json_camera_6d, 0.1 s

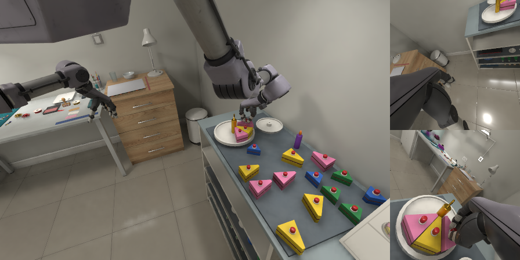R 248 -50 884, 8 76 65, -71 -42 57, 5, tips 15 38 124, 21 57 125, 5 59 125, -12 43 56, -28 40 51. L -409 -54 825, -9 94 34, -52 25 -82, 96, tips 15 12 123, 26 -105 124, 5 -106 125, -16 -106 122, -40 -102 103. Base. Camera 604, -11 -81 -58
{"right": {"position": [0.248, -0.050, 0.884], "rotation": [-0.704, 0.506, -0.499, -0.706, -0.417, 0.573], "gripper": 0.005, "thumb": [0.015, 0.038, 0.124], "index": [0.021, 0.057, 0.125], "middle": [0.005, 0.059, 0.125], "ring": [-0.012, 0.043, 0.056], "little": [-0.028, 0.040, 0.051]}, "left": {"position": [-0.409, -0.054, 0.825], "rotation": [0.849, 0.250, -0.465, -0.520, 0.245, -0.818], "gripper": 0.096, "thumb": [0.015, 0.012, 0.123], "index": [0.026, -0.105, 0.124], "middle": [0.005, -0.106, 0.125], "ring": [-0.016, -0.106, 0.122], "little": [-0.040, -0.102, 0.103]}, "base": [0.000, 0.000, 0.000]}

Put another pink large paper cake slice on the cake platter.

{"right": {"position": [0.248, -0.043, 0.887], "rotation": [-0.704, 0.506, -0.498, -0.705, -0.416, 0.574], "gripper": 0.000, "thumb": [0.015, 0.048, 0.121], "index": [0.021, 0.053, 0.123], "middle": [0.005, 0.052, 0.122], "ring": [-0.012, 0.042, 0.056], "little": [-0.027, 0.040, 0.051]}, "left": {"position": [-0.409, -0.054, 0.825], "rotation": [0.849, 0.249, -0.465, -0.520, 0.246, -0.818], "gripper": 0.096, "thumb": [0.015, 0.012, 0.123], "index": [0.026, -0.105, 0.124], "middle": [0.005, -0.106, 0.125], "ring": [-0.016, -0.106, 0.122], "little": [-0.040, -0.102, 0.103]}, "base": [0.000, 0.000, 0.000]}
